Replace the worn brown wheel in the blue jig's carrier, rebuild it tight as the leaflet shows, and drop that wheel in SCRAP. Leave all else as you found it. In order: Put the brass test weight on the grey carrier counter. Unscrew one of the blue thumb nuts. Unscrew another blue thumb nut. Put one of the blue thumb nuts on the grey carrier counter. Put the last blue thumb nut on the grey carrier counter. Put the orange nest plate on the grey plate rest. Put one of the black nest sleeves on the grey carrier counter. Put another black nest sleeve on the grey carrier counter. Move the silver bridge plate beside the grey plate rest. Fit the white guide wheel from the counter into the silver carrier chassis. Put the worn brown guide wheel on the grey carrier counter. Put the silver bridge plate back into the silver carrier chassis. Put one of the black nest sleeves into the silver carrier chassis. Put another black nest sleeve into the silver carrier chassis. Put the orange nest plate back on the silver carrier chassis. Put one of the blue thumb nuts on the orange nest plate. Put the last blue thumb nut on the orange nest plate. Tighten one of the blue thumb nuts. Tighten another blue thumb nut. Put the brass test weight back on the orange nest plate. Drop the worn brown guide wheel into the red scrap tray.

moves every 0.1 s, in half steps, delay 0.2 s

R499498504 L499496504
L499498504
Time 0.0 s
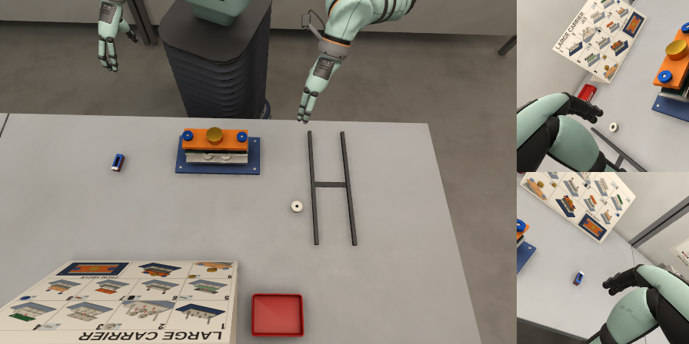C567 R424640389500600500462500408081t513490603i518589604m503590605e362588434 L535641356500600500538500592080t513510603i518411604m503411605e593626425

hold
R498498501e500498500 Le499492502
Re502492501 Le501486504
Re502490499 Le503482505
R501500504e502492499 L499498504e502482507
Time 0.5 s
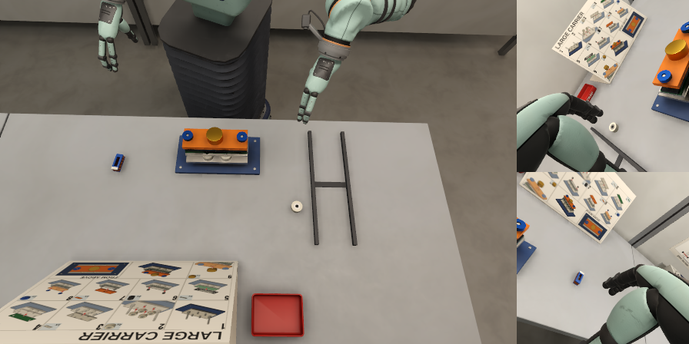C567 R424640389500600500462500408081t513490603i518589604m503590605e362588434 L535642356500600500538500592080t513510603i518411604m503411605e593625426

Re502490499 L499500502e502480507
Re502490501 Le501480504
Re502486501 Le502478507
Re502488501 Le502478509
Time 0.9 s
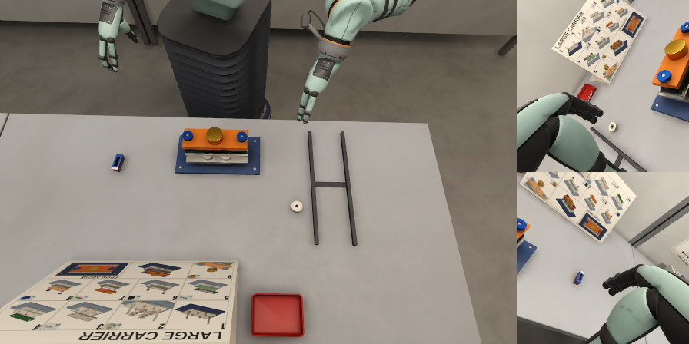C567 R424640390500600501462500408081t513490603i518589604m503590605e362585434 L535642356500600500538500592080t513510603i518411604m503411605e594622427

Re504482501 Le502474509
Re504484501 Le500476506
Re504486501 Le500480506
Re504486501 Le500482506
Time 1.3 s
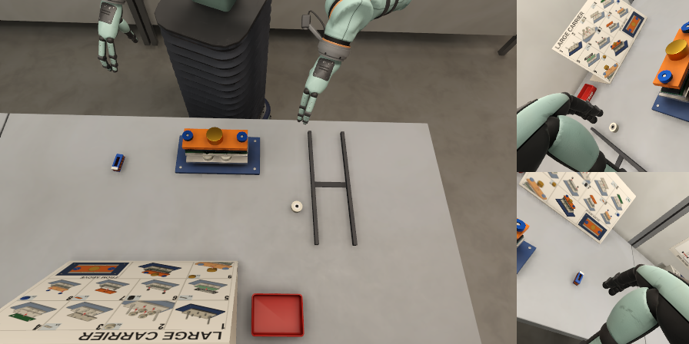C567 R424640389500600501462500408081t513490603i518589604m503590605e363581435 L535642356500600500538500592080t513510603i518411604m503411605e594616429

R498498501e504486501 Le498482506
Re504486501 L499496504e498482506
Re504486499 Le498482506
Re504488499 Le497486505
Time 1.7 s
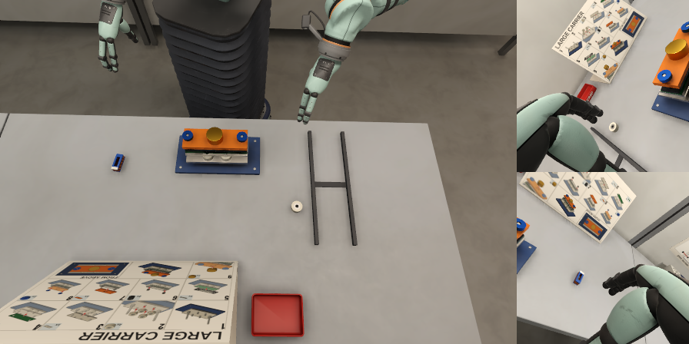C567 R424640389500600501462501408081t513490603i518589604m503590605e364578435 L535642356500600500538500592080t513510603i518411604m503411605e594612430

Re504486499 Le497486505
Re504488499 Le495488505
Re504490499 Le495490505
R497496503e504488501 L498494501e495490505
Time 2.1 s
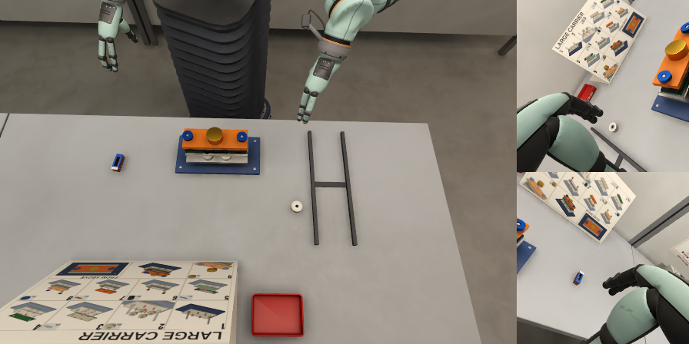C567 R424640389500600500462500408081t513490603i518589604m503590605e365574435 L535641356500600500538500592080t513510603i518411604m503411605e594608432

R499496504e502492501 Le495494505
R499496502e500494500
Re502496501 L499496504e499496502
hold
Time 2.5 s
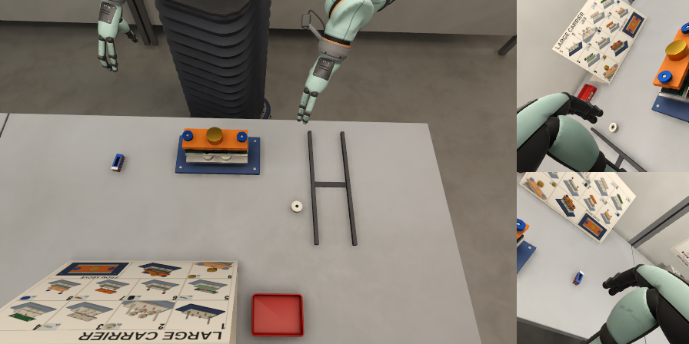C567 R424640389500600500462500408081t513490603i518589604m503590605e366572435 L535641356500600500538500592080t513510603i518411604m503411605e592606433

hold
hold
hold
hold
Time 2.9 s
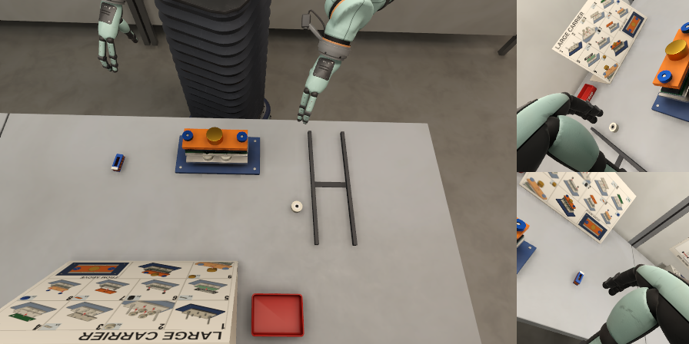C567 R424640389500600501462500408081t513490603i518589604m503590605e366572435 L535642356500600500538500592080t513510603i518411604m503411605e592605433

hold
Lm500501500
Li498500500m500513500
Li497500500m500540488
Li496500500m501547471
Li497500500m502537460
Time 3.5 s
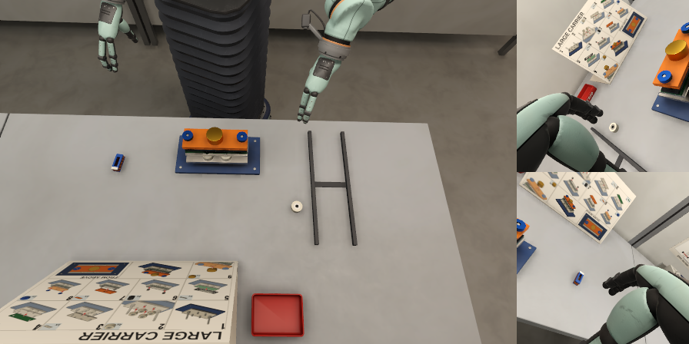C567 R424640389500600500462500408081t513490603i518589604m503590605e366572435 L535641356500600500538500592080t513510603i517411604m503413605e592605433

Li498500500m502517468
hold
hold
Lm500500498
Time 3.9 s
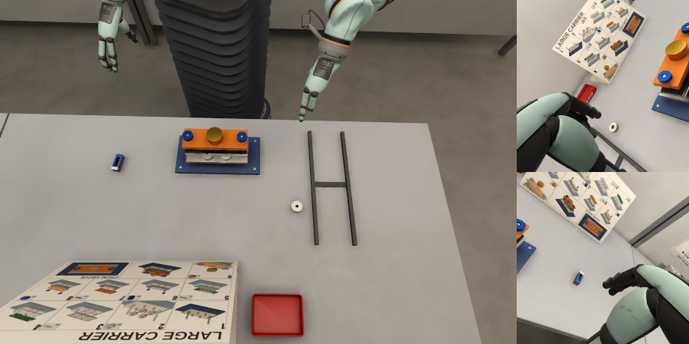C567 R424640389500600500462500408081t513490603i518589604m503590605e366572435 L535641356500600500538500592061t513510603i514411604m505462568e592605433

Rm500499500
Ri498500500m500487500
Ri497500500m500460488
Ri496500500m501453471
Ri497500500m502463460
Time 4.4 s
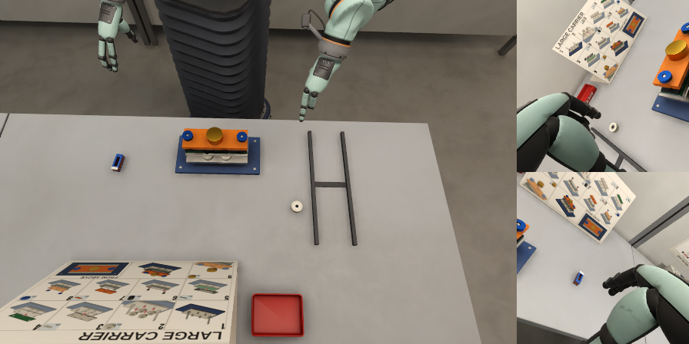C567 R424640389500600500462500408081t513490603i517589604m503587605e366572435 L535641356500600500538500592060t513511603i513411604m505463562e592605433

Ri498500500m502483468
hold
hold
Rm500500498
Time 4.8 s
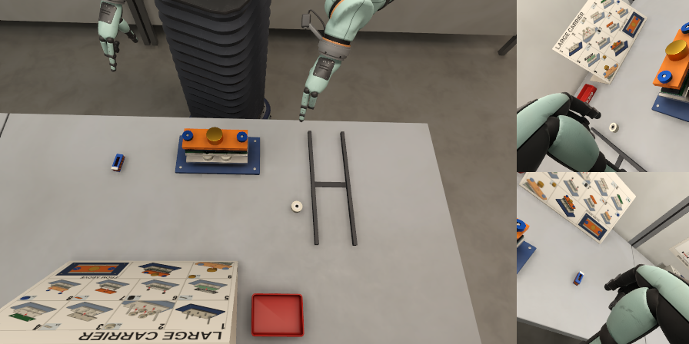C567 R424640389500600500462500408061t513490603i514589604m505538568e366572435 L535641356500600500538500592060t513511603i513411604m505463562e592605433

Le493520502
Le480554505
Le468574504
Le460576502
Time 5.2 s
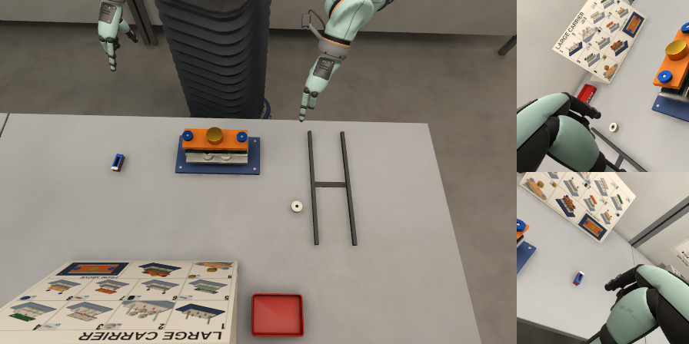C567 R424640389500600500462500408061t513489603i513589604m505537562e366572435 L535641356500600500538500592060t513511603i513411604m505463562e592607433

Le454574500
Le461556498
hold
hold
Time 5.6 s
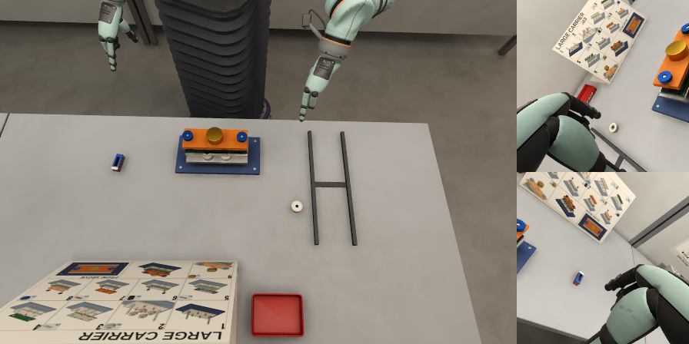C567 R424640389500600500462500408061t513489603i513589604m505537562e366571435 L535641356499600500538500592060t513511603i513411604m505463562e583623434

hold
R501498504
R502500509503500497500
R507504514509502490500
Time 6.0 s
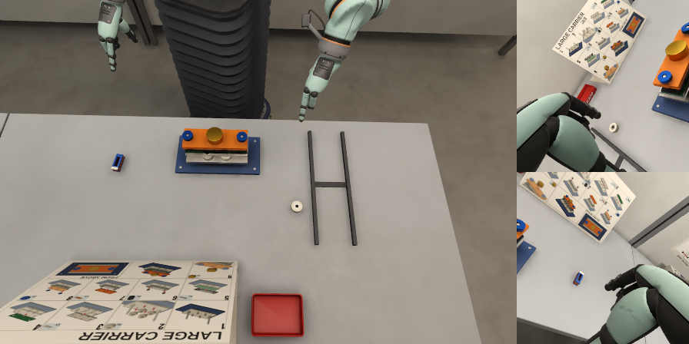C567 R424640389500600500462500408061t513489603i513589604m505537562e366572435 L535641356500600500538500592060t513511603i513411604m505463562e581626434

R511510521513504483500e495508505
R517514529516506477500e490510508
R525514538524508471500e485516510
R534512544528512464500e487520511
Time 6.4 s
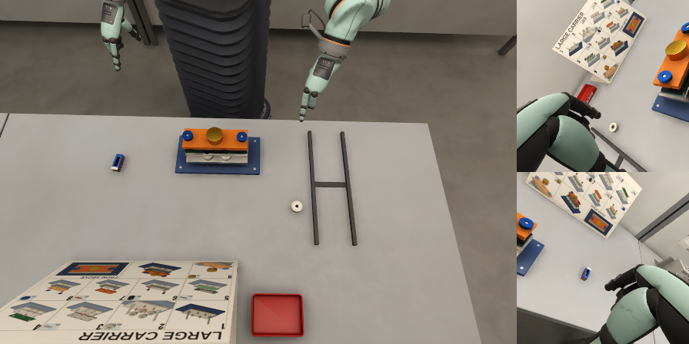C567 R426642392507600506461509408061t513489603i513589604m505537562e365573435 L535641356500600500538500592060t513511603i513411604m505463562e581626434

R541508550532516457500e481524516
R548496552537518448500e480526520
R554486554540522442500e475526522
R559472551544528437500e477532525
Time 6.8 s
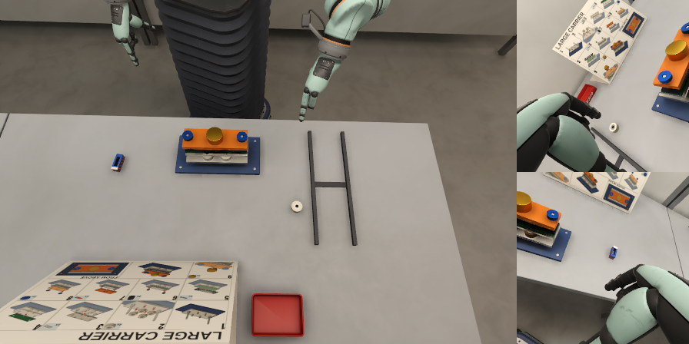C567 R434645402534591524459538417061t513489603i513589604m505537562e361577438 L535641356500600500538500592060t513511603i513411604m505463562e581626434

R561454543548536430500e473534530
R556432529550542426500e472532534
R548418513553546423500e474538537
R535404493556552420500e473536540
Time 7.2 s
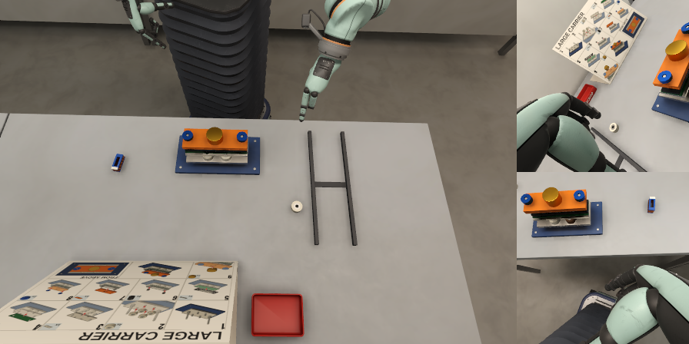C567 R449638412577553536472578445061t513489603i513589604m505537562e356583443 L535641356500600500538500592060t513511603i513411604m505463562e581626434

R515398473560560421500e474536543
R492398450565564420500e476538545
R465404431569570419500e477538548
R438416413575574419500e479538548
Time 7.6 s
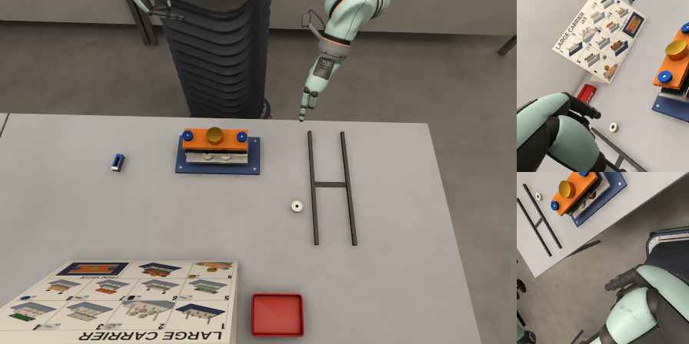C567 R458616410599489507512599488061t513489603i513589604m505537562e351590451 L535641356500600500538500592060t513511603i513411604m505463562e581626434

R412438404584578419500e483540547
R390464400593580415500e488540546
R373494409599580408500e493540542
R362526426602580405500e493538542
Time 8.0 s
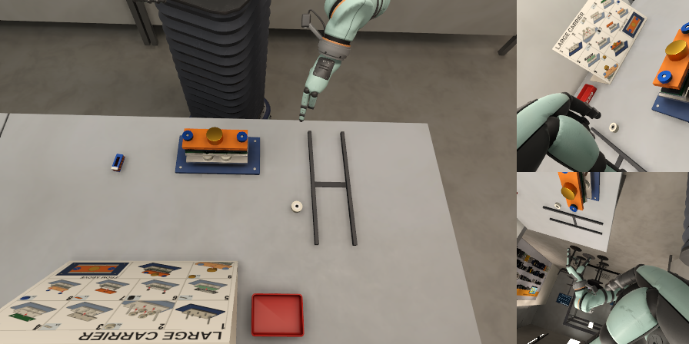C567 R444597389563453439569571517061t513489603i513589604m505537562e346596461 L535641356500600500538500592060t513511603i513411604m505463562e581626434

R364556452600578402500e496538538
R373576479596576403500
R389586506589572408500
R407590529583570414500
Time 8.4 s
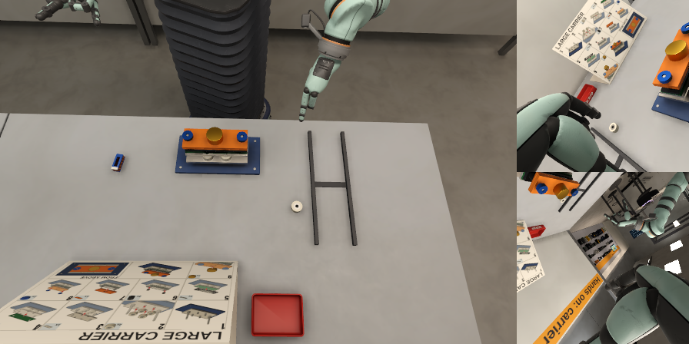C567 R413603370491502400600499491061t513489603i513589604m505537562e344603470 L535641356500600500538500592060t513511603i513411604m505463562e581626434

R428586547576566423500
R445576558567562435500e504524526
R458566563560556446500e504522524
R469554562554550454500e501514521
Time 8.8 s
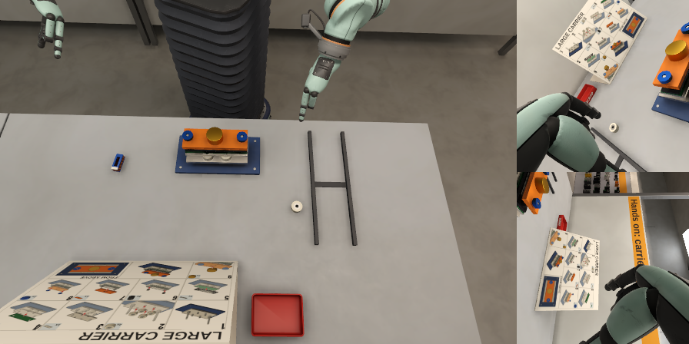C567 R392625376472573438565466432061t513489603i513589604m505537562e344608477 L535641356500600500538500592060t513511603i513411604m505463562e581626434

R478542558545542462500e502510517
R484532552539534471500e500508515
R488522544530528479500e501506511
R493514533523520485500e500504508
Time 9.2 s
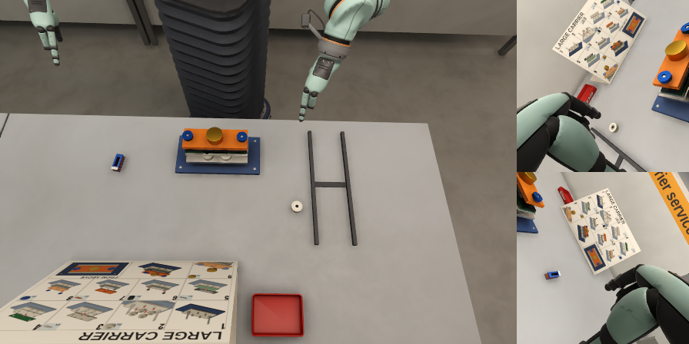C567 R385639391489597481523484404061t513489603i513589604m505537562e344612483 L535641356500600500538500592060t513511603i513411604m505463562e581626434

R496506522515512491500e499502504
hold
R499498504
hold
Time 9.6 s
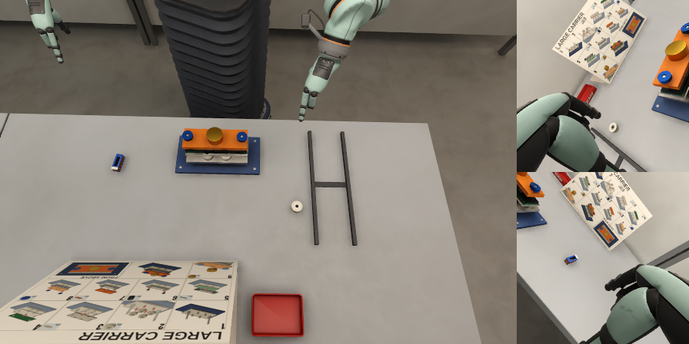C567 R383643399500600499507499400061t513489603i513589604m505537562e345614485 L535641356500600500538500592060t513511603i513411604m505463562e581626434

hold
hold
hold
R501494504
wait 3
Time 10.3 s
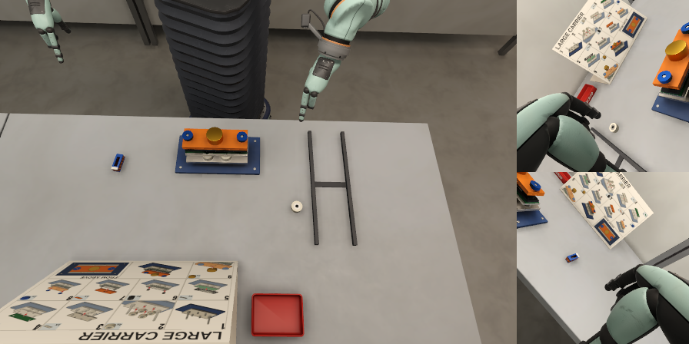C567 R383643399500600500506500400061t513489603i513589604m505537562e344613485 L535641356500600500538500592060t513511603i513411604m505463562e581626434

B501502504
B506509516
B512518532
B516526546
